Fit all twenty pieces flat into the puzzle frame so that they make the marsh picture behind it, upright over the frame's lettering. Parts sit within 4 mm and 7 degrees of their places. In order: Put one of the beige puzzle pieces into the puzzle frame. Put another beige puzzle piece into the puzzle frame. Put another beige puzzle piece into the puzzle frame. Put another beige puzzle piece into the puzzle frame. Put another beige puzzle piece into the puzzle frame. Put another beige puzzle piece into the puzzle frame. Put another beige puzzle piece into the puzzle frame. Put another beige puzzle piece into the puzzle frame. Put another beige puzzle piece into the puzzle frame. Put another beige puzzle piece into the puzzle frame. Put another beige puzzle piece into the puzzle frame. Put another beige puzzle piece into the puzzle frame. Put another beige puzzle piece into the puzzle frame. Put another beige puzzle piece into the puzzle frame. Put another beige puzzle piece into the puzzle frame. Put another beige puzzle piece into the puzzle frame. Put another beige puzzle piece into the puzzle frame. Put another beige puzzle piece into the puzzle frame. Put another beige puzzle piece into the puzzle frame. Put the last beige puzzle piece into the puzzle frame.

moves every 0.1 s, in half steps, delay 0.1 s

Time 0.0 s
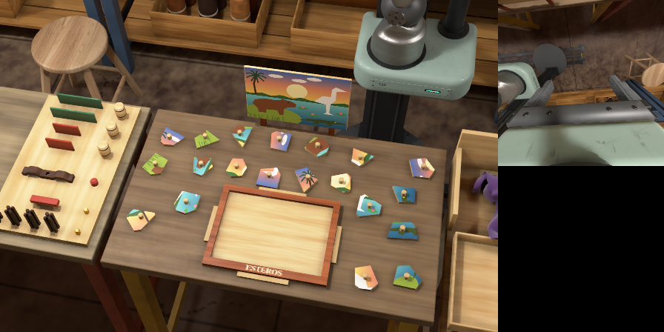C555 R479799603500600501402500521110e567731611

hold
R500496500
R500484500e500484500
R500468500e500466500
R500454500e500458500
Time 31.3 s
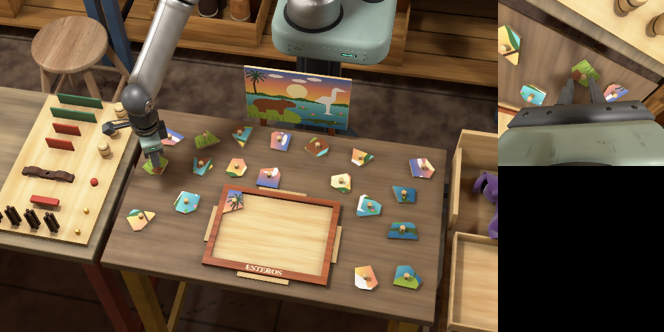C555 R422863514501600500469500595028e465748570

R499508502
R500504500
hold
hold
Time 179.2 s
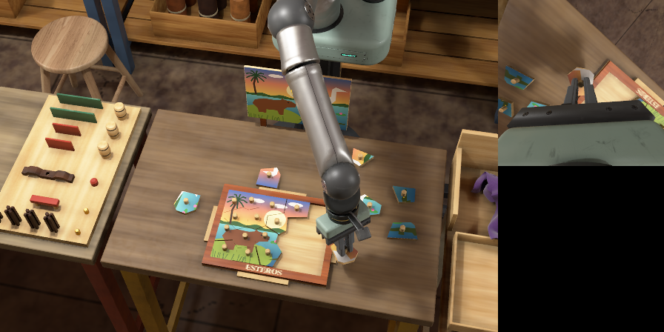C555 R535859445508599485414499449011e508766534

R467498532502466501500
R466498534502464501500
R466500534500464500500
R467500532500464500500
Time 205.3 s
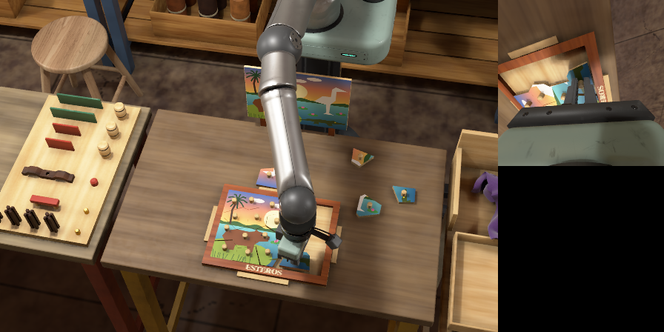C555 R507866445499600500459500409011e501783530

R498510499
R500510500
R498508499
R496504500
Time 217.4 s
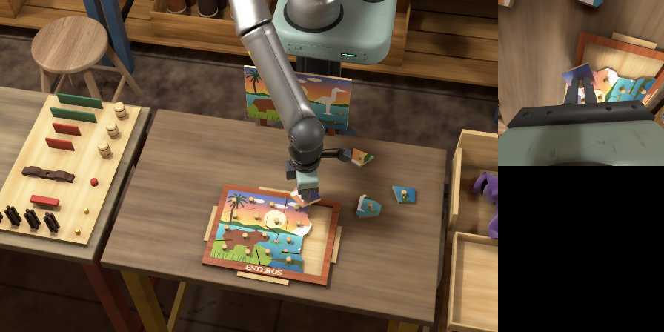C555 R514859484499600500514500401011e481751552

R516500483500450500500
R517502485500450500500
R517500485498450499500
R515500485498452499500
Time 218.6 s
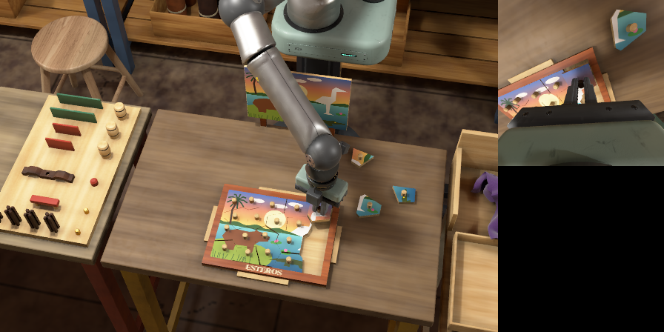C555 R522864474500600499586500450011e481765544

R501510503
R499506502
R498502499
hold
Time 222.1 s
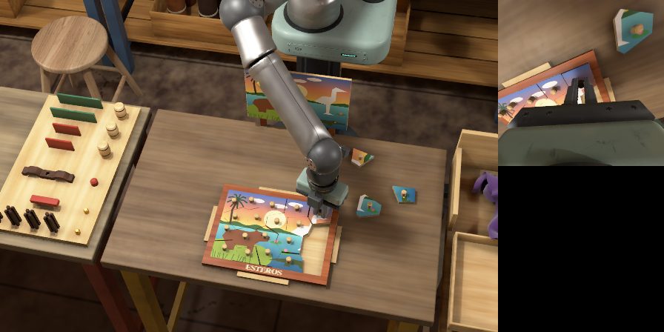C555 R522868474500600499587500450011e481767543

hold
R499504502
R499502502
hold
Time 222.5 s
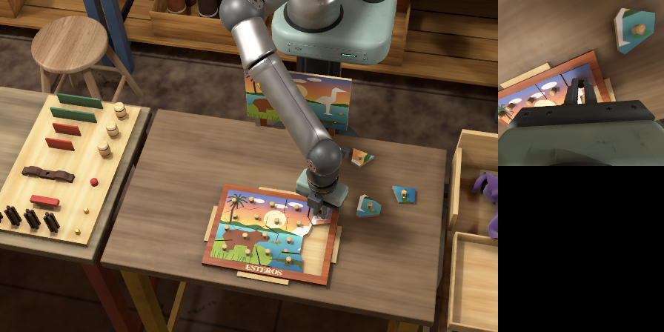C555 R522869475500600499587500450011e481767543

hold
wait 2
R500500500500500500517
hold
hold
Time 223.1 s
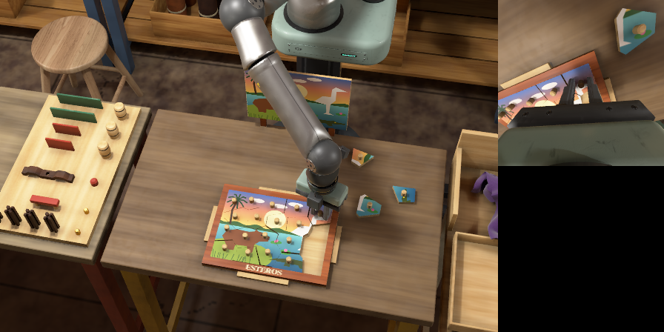C555 R522869475500600499587500450028e481767543

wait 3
R500498500
R500494500
R500482500
R500470500
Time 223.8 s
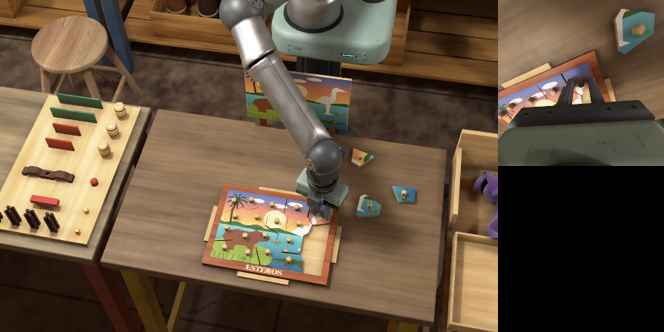C555 R522868475500600499587500450028e481767543

R503466503500504500500
R506468507500510500500
R512478512500520500500
R518488518500528500500
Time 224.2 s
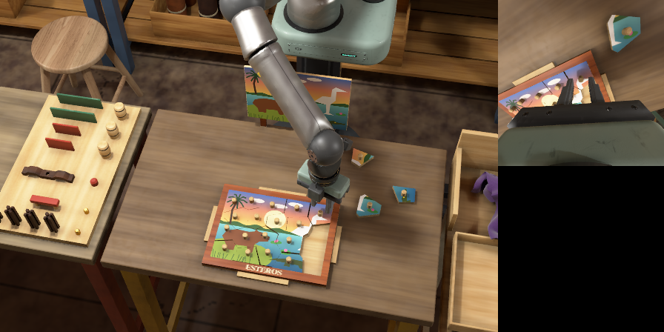C555 R523861476500600499584500445028e482762545

R523496523500532500500
R525500523500534500500e510484502
R525502523500534500500
R526500522500534500500
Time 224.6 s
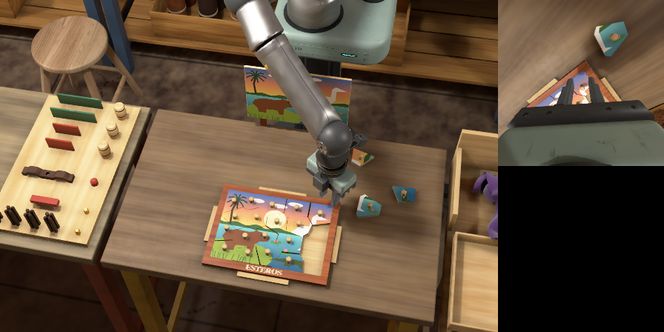C555 R528860481500600499568500426028e484757547

R527498524500534500500
R527498524500534500500
R525500523502534501500
R524500521501534498500
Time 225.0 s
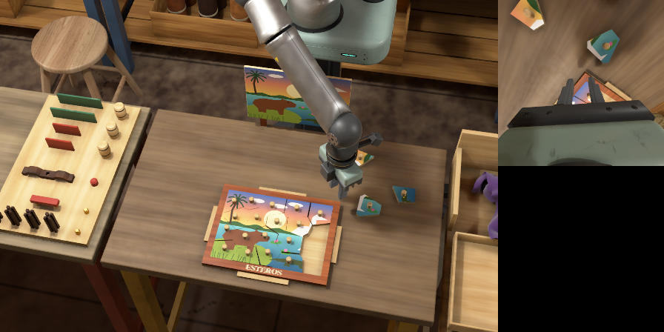C555 R533860486499600499549499413028e488753547

R523502523500534500500
R524502525500534500500
R525500523500534500500
R521498522500536500500
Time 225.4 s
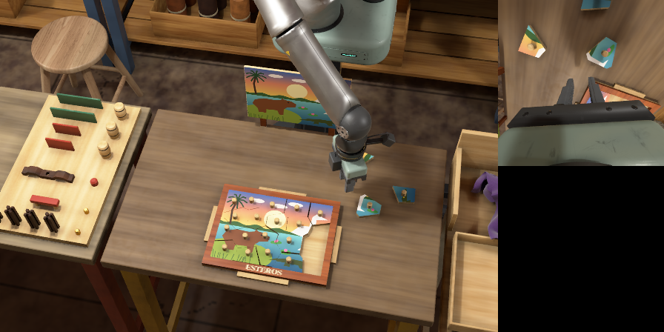C555 R539860492499600499521499402028e493748548

R522500524503534499500e516486504
R522500524503534499500e516486504
R522500524500534500500e520482504
R523500527500532500500
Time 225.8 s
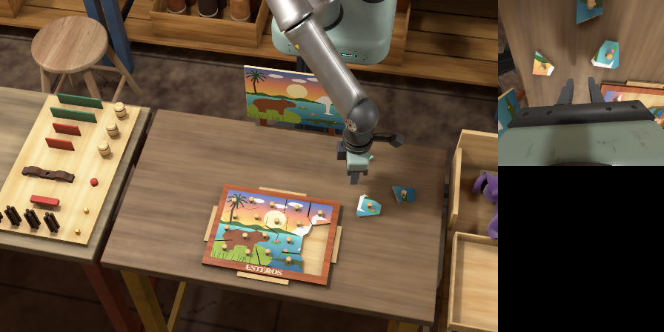C555 R544860498499600500495500400028e497744549

R520502536500528500500
R518502544500524500500
R517502559500514500500
R511506567500506500500
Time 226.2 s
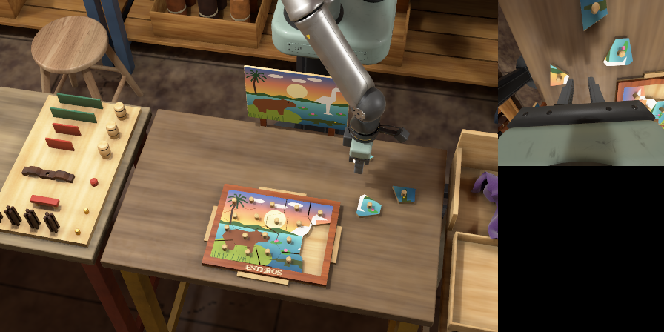C555 R548861505499600500476500403028e502739551

R508514558
R507520540
R504522521
R501518507
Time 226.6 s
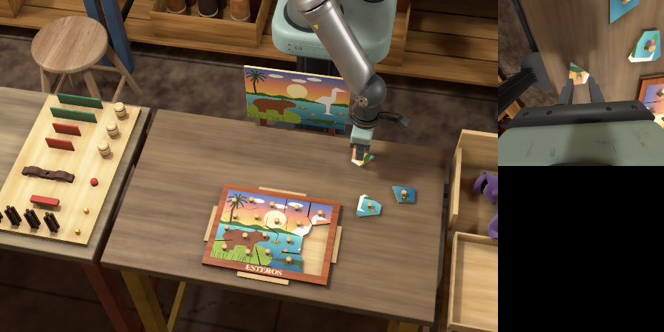C555 R550864517499600500473500404028e506735554

R502512501
hold
hold
hold
hold
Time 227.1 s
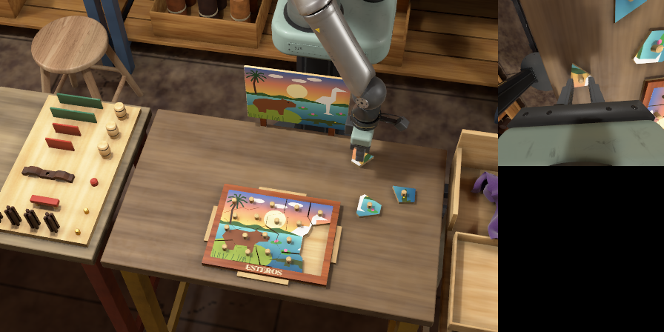C555 R550866518499600500474500404028e507736553

R500502500
R500506500
R501514498
R501518498
R501518498
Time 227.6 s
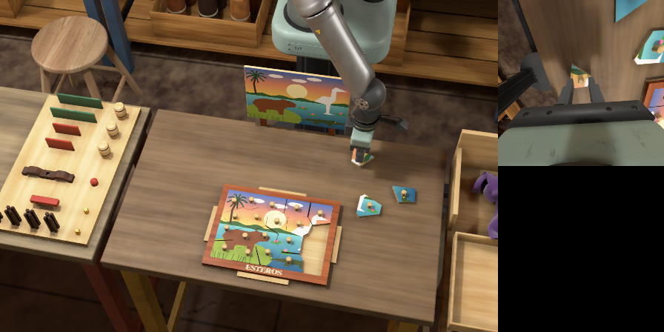C555 R550868518499600500474500404028e507737552

R500514500
R500508500
hold
hold
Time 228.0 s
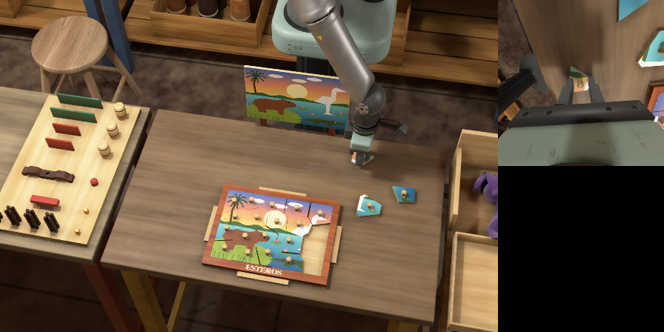C555 R550871518499600500473500404028e508739550

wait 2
R502500501500500500496
hold
R500500500500500500496
hold
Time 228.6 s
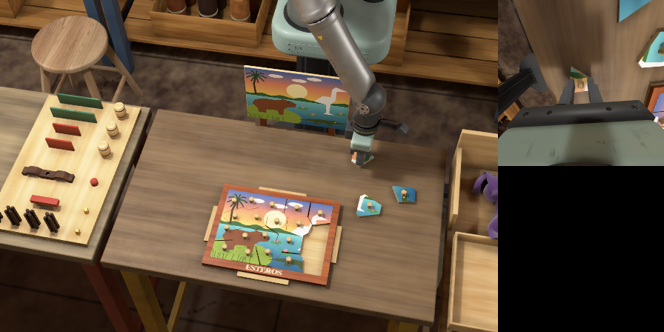C555 R551871518499600500474500404024e508739550

R500500500500500500496
hold
R500500500500500500496
hold
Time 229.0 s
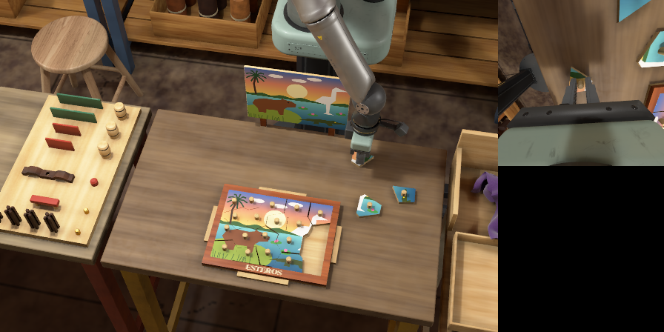C555 R551871518499600500474500404012e508739550

R500500500500500500497
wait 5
R500498500
R500494500
R500482500e487494510
